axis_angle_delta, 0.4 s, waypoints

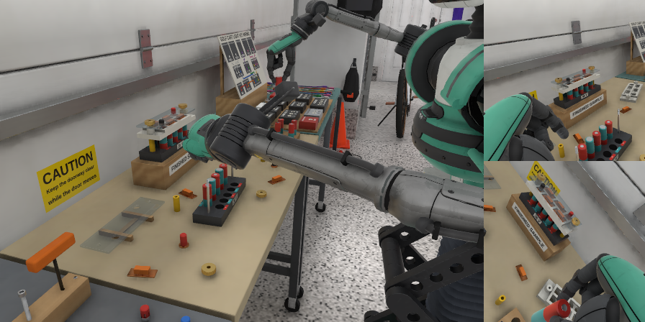R 467 -352 1100, 0 0 -100, 94 35 0, 5, tips 16 34 124, 17 63 125, 7 45 62, -10 42 56, -22 42 51. L 470 175 1051, 0 -65 -76, -82 43 -37, 20, tips 15 -22 124, 15 -72 125, 6 -43 74, -10 -40 66, -22 -39 60. Base. Camera 278 766 1298, 24 -89 -38, -96 -27 0

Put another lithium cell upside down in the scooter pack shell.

right position: -0.7 2.5 0.2; rotation: 0.00 -0.01 -1.00 6.5; gripper: 0.0; thumb: 0.4 2.7 -1.2; index: 0.3 -2.8 -1.2; middle: 0.0 -0.1 0.1; ring: 0.0 0.0 0.0; little: 0.0 0.0 0.0
left position: 0.0 0.0 0.0; gripper: 2.0; thumb: 0.0 0.0 0.0; index: 0.0 0.0 0.0; middle: 0.0 0.0 0.0; ring: 0.0 0.0 0.0; little: 0.0 -0.1 0.0
base: 0.0 0.0 0.0
